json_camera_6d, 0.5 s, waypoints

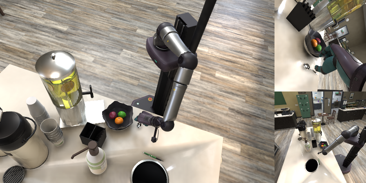R 21 193 1303, -16 24 96, -90 -43 -4, 22, tips 15 21 125, 15 72 125, 7 44 74, -10 40 66, -21 39 60. Camera 1282, 7 -59 -81
{"arm": {"position": [0.021, 0.193, 1.303], "rotation": [-0.405, 0.868, -0.289, -0.900, -0.434, -0.044], "gripper": 0.022, "thumb": [0.015, 0.021, 0.125], "index": [0.015, 0.072, 0.125], "middle": [0.007, 0.044, 0.074], "ring": [-0.010, 0.040, 0.066], "little": [-0.021, 0.039, 0.060]}}

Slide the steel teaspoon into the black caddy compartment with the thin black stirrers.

{"arm": {"position": [0.029, 0.212, 1.343], "rotation": [-0.414, 0.861, -0.295, -0.890, -0.450, -0.067], "gripper": 0.021, "thumb": [0.014, 0.021, 0.124], "index": [0.015, 0.073, 0.125], "middle": [0.006, 0.044, 0.075], "ring": [-0.010, 0.040, 0.067], "little": [-0.021, 0.039, 0.060]}}
